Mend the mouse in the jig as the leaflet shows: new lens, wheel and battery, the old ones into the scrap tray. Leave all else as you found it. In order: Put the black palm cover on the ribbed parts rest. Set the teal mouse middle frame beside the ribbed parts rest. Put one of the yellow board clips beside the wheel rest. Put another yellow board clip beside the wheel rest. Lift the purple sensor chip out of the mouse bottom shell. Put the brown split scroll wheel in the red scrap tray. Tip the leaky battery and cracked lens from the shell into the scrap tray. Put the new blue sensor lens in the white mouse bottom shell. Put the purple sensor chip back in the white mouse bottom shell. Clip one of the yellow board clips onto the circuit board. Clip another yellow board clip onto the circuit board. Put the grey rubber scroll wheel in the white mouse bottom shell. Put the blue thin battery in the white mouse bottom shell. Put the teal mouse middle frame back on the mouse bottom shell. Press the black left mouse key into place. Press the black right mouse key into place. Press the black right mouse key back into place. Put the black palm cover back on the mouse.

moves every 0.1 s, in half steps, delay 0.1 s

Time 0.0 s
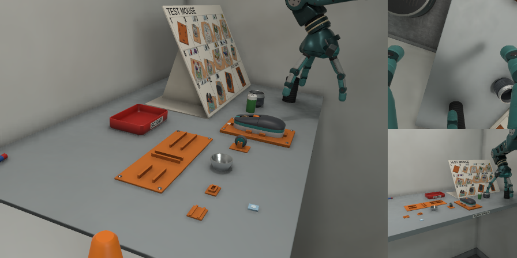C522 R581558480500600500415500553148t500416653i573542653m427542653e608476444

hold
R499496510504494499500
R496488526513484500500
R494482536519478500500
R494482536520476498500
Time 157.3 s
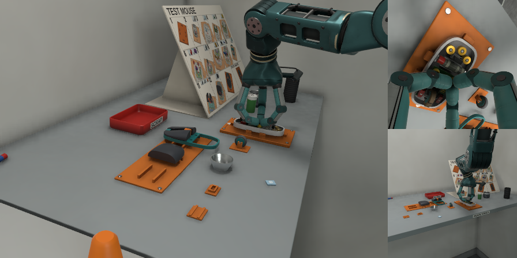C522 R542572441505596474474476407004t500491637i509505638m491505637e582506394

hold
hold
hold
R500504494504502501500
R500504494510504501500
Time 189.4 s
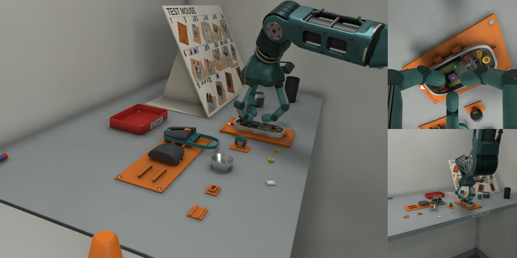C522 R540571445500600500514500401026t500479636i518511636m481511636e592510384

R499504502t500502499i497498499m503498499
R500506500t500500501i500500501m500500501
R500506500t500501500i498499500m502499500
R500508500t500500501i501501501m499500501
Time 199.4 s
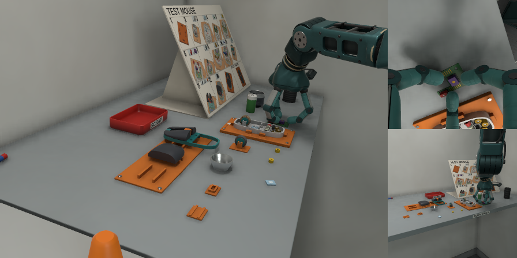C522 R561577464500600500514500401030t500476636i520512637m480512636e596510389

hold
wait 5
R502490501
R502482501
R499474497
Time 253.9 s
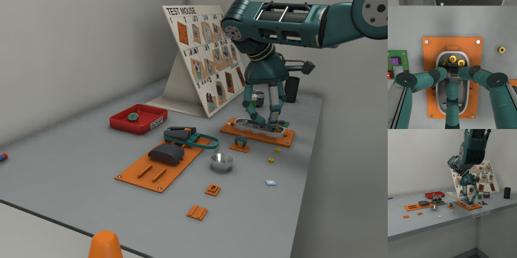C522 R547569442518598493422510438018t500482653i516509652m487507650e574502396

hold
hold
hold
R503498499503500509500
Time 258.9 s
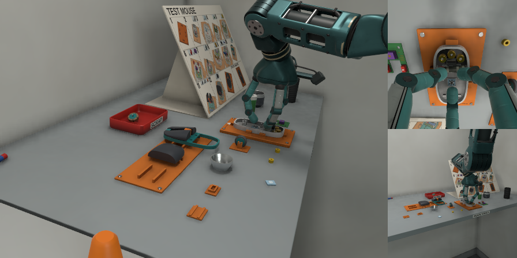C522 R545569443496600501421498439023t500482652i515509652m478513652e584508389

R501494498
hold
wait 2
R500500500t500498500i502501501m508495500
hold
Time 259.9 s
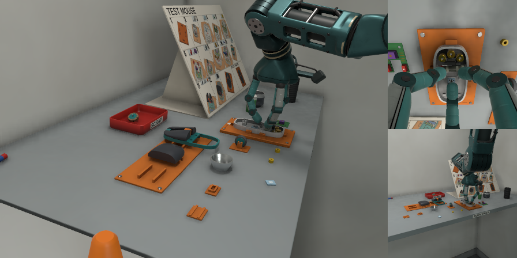C522 R545568443496600501421498439020t500480652i516509653m486508652e584508389

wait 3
R503502499498500493500
R503502499494500485500
R503502499492500485500
R503502499492500485500
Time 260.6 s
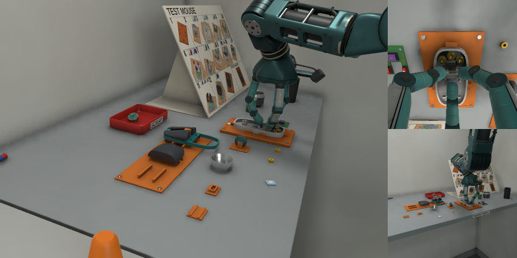C522 R546569442502600499421501439020t500480652i516509653m486508652e582507391

R503502499495500484500
R503502499495500484500
R503504499
hold
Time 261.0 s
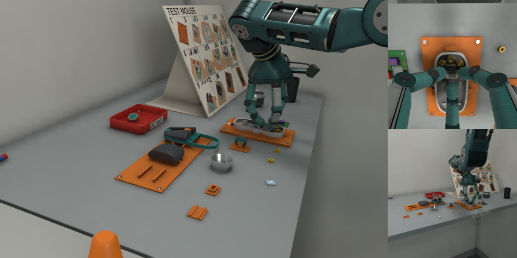C522 R547569442514599495421507439020t500480652i516509653m486508652e577504394

R502504501
R502504501
R500504500
R500504500
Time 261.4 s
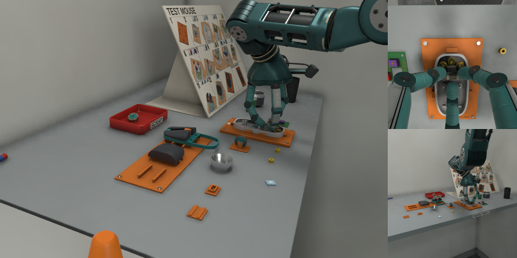C522 R547570442514599494421508439020t500480652i516509653m486508652e576504394

R498502499
R498502499i501501500
hold
R497502501i503501500
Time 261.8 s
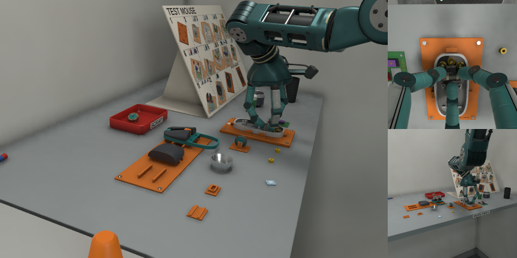C522 R547570442514599494421508439020t500480652i516509652m486508652e576504394

Ri503502500
hold
R498502499
Ri499500500
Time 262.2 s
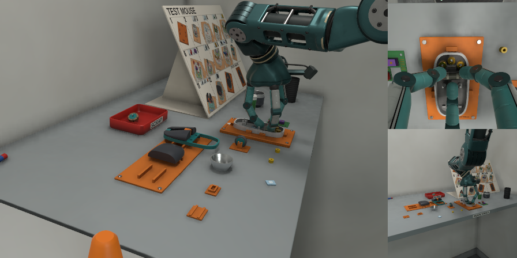C522 R547571442514599494421508439021t500480652i519511652m486508652e576504395

Rt500500501i498499501
Ri496498501
Ri497498500
Ri499499499
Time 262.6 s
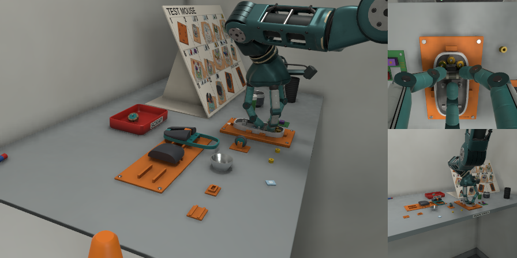C522 R547571442515599494421508439020t500481653i517510653m486508652e576504395

hold
Rt500499500i502501499
Ri501501500m507496500
Rt500498499
hold
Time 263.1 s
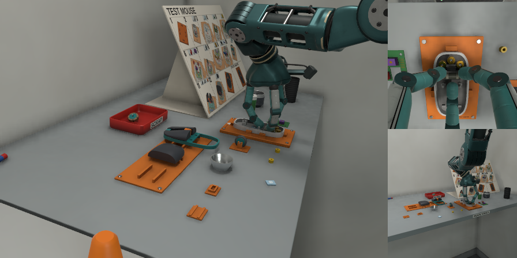C522 R547571442515599494421508439019t500480653i517510652m487507653e576504395

hold
Rt500501500
Rm502499499
Rt500501501i499499501m503498499
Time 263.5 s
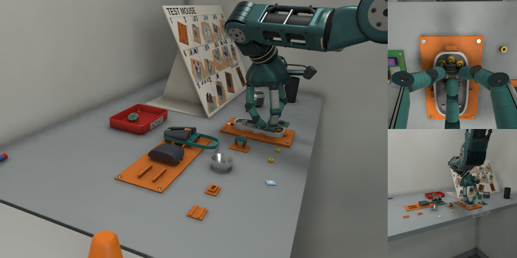C522 R546571442514599494421508439017t500479652i518510652m492505653e576504395

hold
Rt500501501i498499500m503498499
hold
Ri498499498
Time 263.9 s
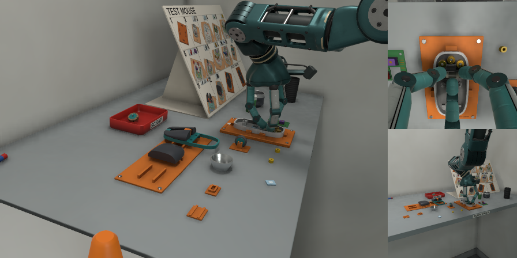C522 R546571442514599494421508439015t500481653i517510653m493504653e576504395

hold
R500502500t500500499i498499497m502499497
Rt500499499
Ri498499498
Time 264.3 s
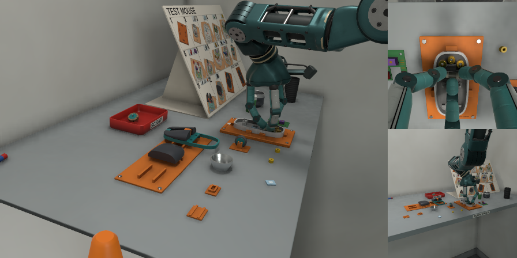C522 R547570442515599494421508439015t500481653i517510652m493504653e576504395

Rt500498500i499499500m503498498
Ri499499501m503498499
Rt500499501i499500503m504498500
Rt500500501m504498501
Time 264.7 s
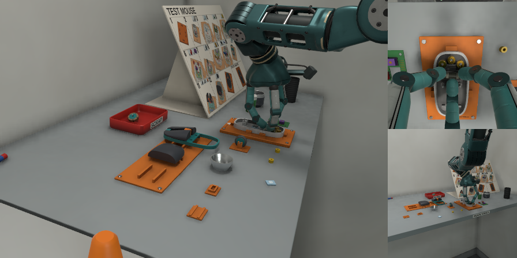C522 R547571442514599494421508439015t500480652i517510651m493504652e576504395

Rt500503501i497498502m506497499
Rt500504500i495497500m507496497
Rt500507499i494496498m507496494
Rt500507498i494496495m505497495
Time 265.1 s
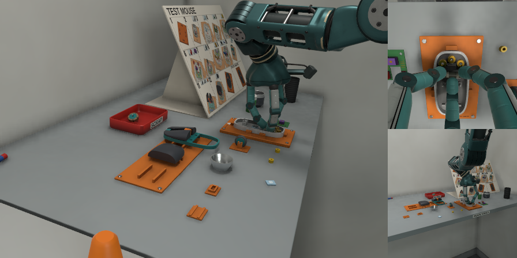C522 R546570442514599494421508439014t500481653i517510655m494504654e576504395

Rt500506498i497498497m503498496
Rt500504497i500500497m505497495
Rt500501498i500500497m507496494
Rt500498498m509495493
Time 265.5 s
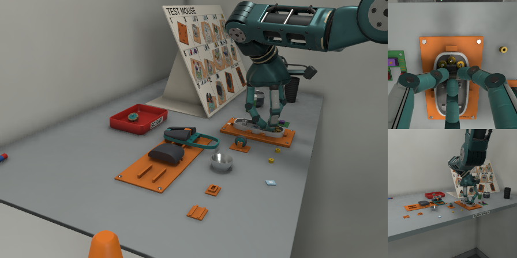C522 R547571442514599494421508439012t500485652i516509653m492505652e576504395

hold
hold
Rt500499503i498499502m503498501
Rt500500504i495497502m506497501
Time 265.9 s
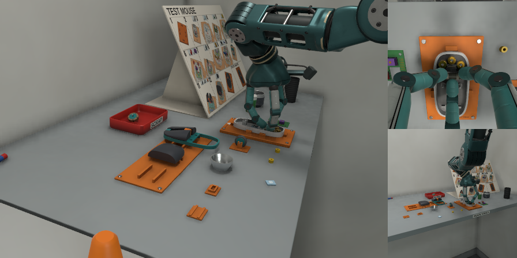C522 R546571442514599494421508439014t500482651i517510651m492504651e576504395

Rt500500504i492496500m508495499
Ri492495500m509495498
Ri492495497m509495495
R502502501t500500498i492495495m508495494
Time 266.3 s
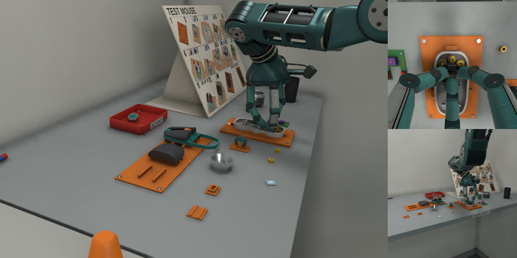C522 R546570442514599494421508439012t500482655i516509655m493504654e576504395

R502500501
R502496501
R502494501i500500497m502499497
R502494501i502501498m501499497
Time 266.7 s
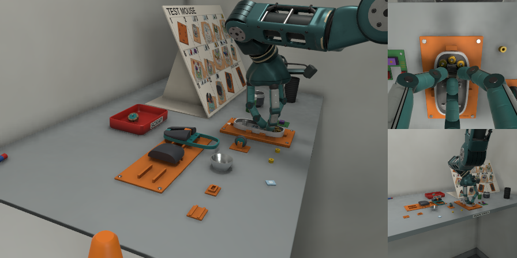C522 R546570442514599494421508439012t500482653i515509654m493504653e576504395

Ri503502498
R500498500i502501498m503498496
Ri500500499m503499498
Ri498499501m501500500
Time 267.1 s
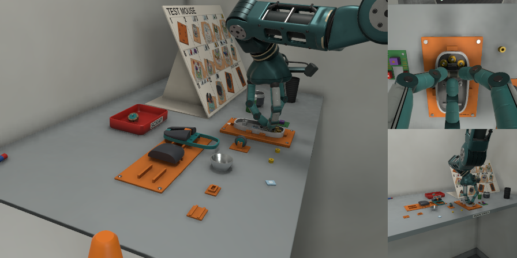C522 R547569442514599494421508439013t500482653i517510651m494503650e576504395

Rm499500502
hold
hold
hold
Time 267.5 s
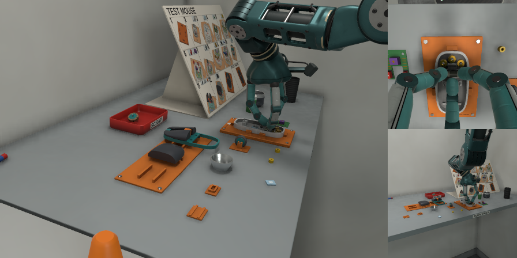C522 R547569442514599494421508439012t500482653i516509652m494503651e576504395

hold
R497494501501500504500
R495490503503500509500
R496488501504500512500
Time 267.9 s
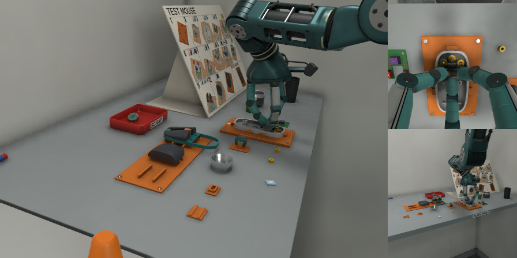C522 R546569442513599494421507439011t500482653i516509652m494503651e576504394

R496488501506498513500
R495488503506498513500
R495488503504500512500
hold
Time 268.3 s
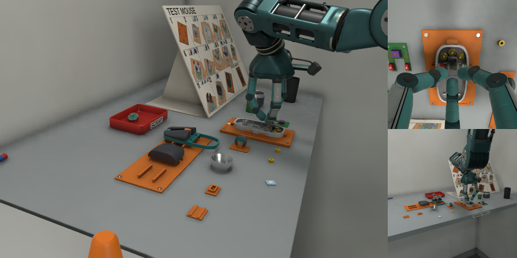C522 R545566443504600499421502438011t500482653i516509652m494503651e580506392

R499498502501500503500
hold
R500500500
hold
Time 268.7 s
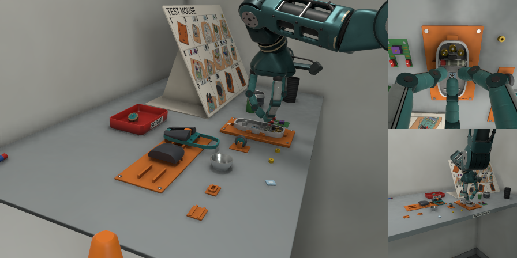C522 R544565443500600500421500438011t500482653i516509652m494503651e582507391

Rt500499500i501501501m499501501
Rt500487504i511506504m487508505
Rt500467507i529517506m468518509
Rt500452504i540523504m453527505
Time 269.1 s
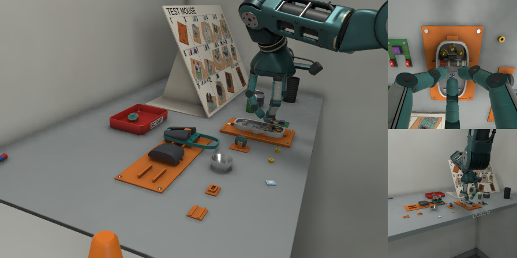C522 R544565443500600500421500438018t500479654i518510654m492505653e582507391

Rt500450496i541524498m453527499
Rt500470495i532519494m460523493
Rt500482494
Rt500492497
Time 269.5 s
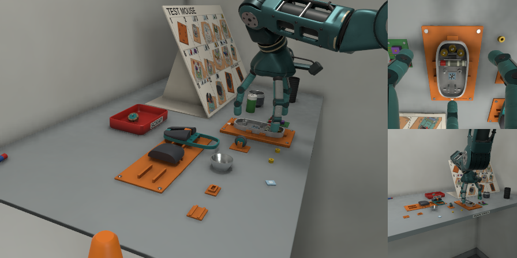C522 R544565443500600500421500438130t500423655i563537656m439535657e582507391

Rt500494498
hold
hold
Rt500513500i496498499m505497499
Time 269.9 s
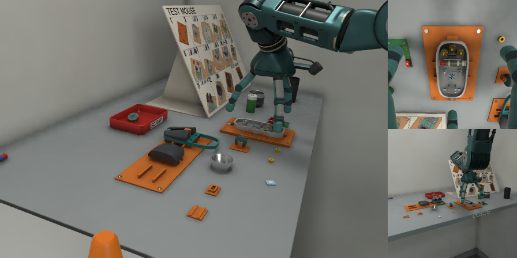C522 R544565443500600500421500438148t500415652i572542653m427542653e582507391

Rt500514500i491495499m509495499
Rt500511500i490494500m509495500
Rt500507500i490494500m510494500
Rt500505500i490494500m510494500
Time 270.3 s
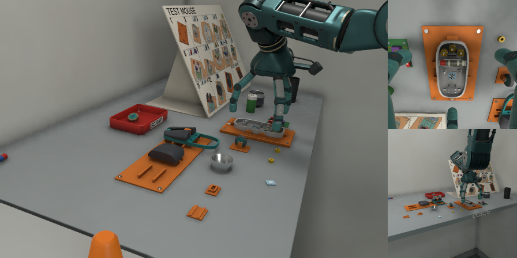C522 R544565443500600500421500438130t500428653i564537652m436537653e582507391

Rt500505500i490494500m510494500
Rt500505500i490494500m510494500
Rt500506500i490494500m510494500
Rt500507500i490494500m510494500
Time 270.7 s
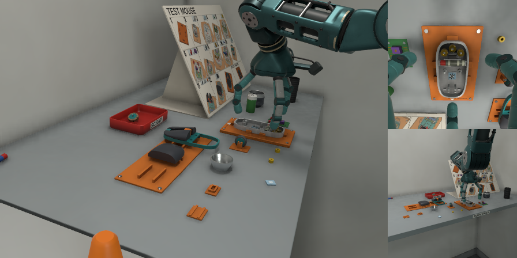C522 R544565443500600500421500438108t500434653i552530653m447530653e582507391

Rt500508500i490494500m510494500
Rt500509500i490494496m510494497
Rt500509500i490494491m510494492
Rt500509500i494496493m509495490
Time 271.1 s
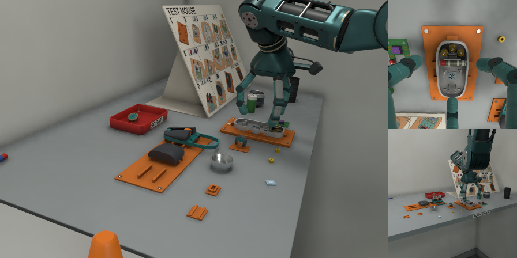C522 R544565443500600500421500438082t500444653i540523652m460523652e582507391

Rt500510498i496498494
Rt500512492
Rt500509493i499499499
Rt500505501i493496496m506496497
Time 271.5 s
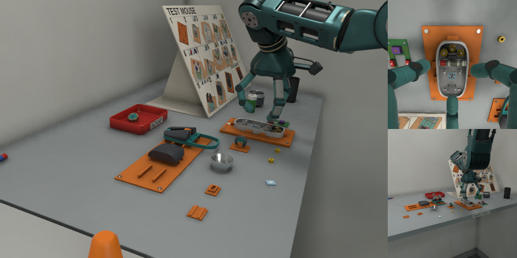C522 R544565443500600500421500438061t500457650i532519643m469518642e582507391

Rt500499500i500500499m500500499
Rt500503496i499499499m501499499
Rt500509494i494496498m506497498
Rt500501496i502501501m498501501
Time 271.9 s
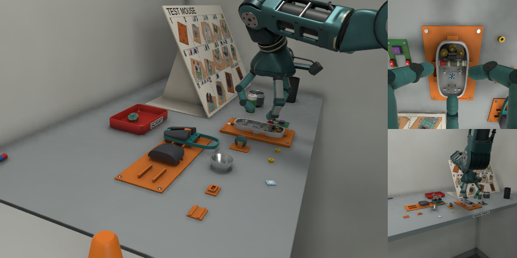C522 R544565443500600500421500438054t500462647i530517641m471517641e582507391

Rt500499498
hold
hold
hold
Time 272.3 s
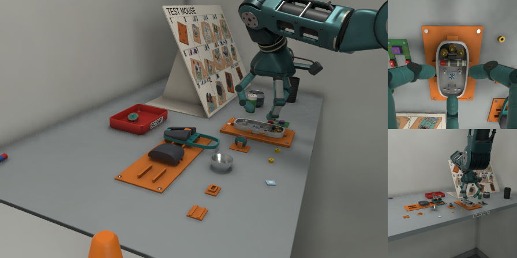C522 R544565443500600500421500438054t500464642i531518642m470518642e582507391

hold
hold
hold
hold
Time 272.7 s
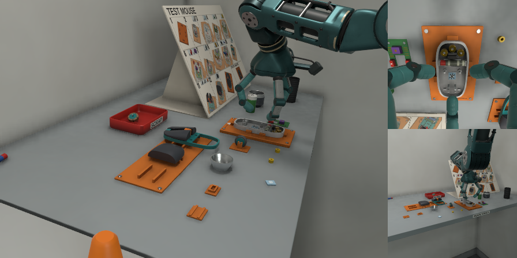C522 R544565443500600500421500438055t500464642i531518642m469518642e582507391

hold
hold
Ri500500499m500500499
R500504500t500504494i497498494m503498495
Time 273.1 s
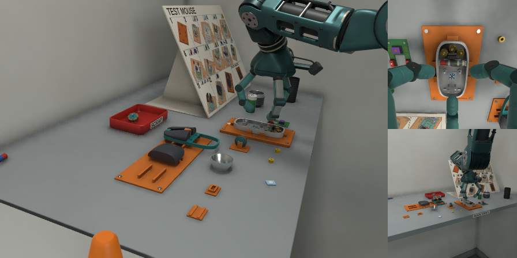C522 R544565443500600500421500438055t500464642i531518642m469518642e582507391

R500510500t500503498i497498499m503498499
R501512498t500501499i499499498m501499498
R501512498t500501500i499500500m501500500
R501512498t500501501i496498498m503498498
